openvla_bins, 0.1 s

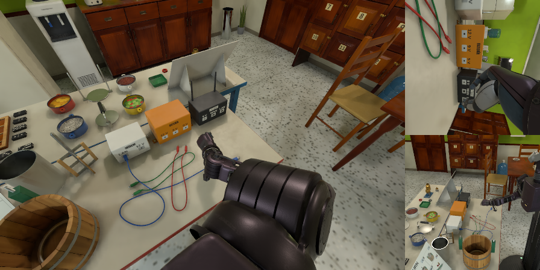R 34 29 728, 42 -11 90, -75 -60 28, 15, tips 13 20 104, 13 59 106, 6 37 62, -9 34 56, -18 33 50. Base. Head -52 51. Camera 687, 0 -63 -78

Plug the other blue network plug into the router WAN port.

146 136 127 117 137 141 49 128 128 128 128 128 128 128 128 128 128 128 128 128 128 128 128 128 128 128 128
